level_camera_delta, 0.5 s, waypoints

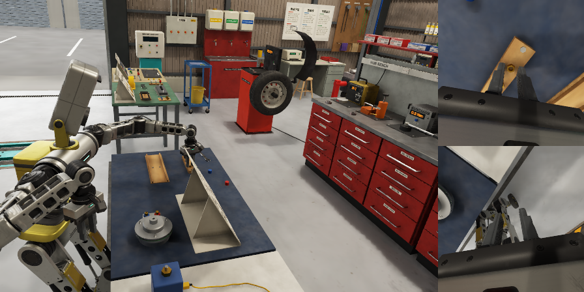R -358 654 758, 0 100 0, -39 0 -92, 29. L -115 851 1610, 0 100 0, -80 0 -60, 22. Base. Camera 886, 3 41 91, 100 -6 0

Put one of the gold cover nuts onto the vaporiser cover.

L500500500500500500493 B500500500
